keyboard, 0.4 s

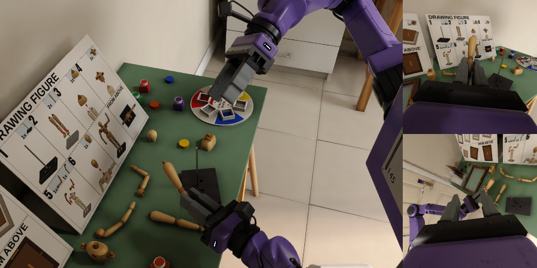R 42 464 572, -55 51 -66, -39 54 75, 48. L -21 659 473, -74 0 67, 66 19 73, 15. Base. Camera 807, 0 71 71, 100 0 0

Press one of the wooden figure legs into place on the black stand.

R> a8 f23 e5 l15 L> d13 r25 w9 i3 e9 j13 x15
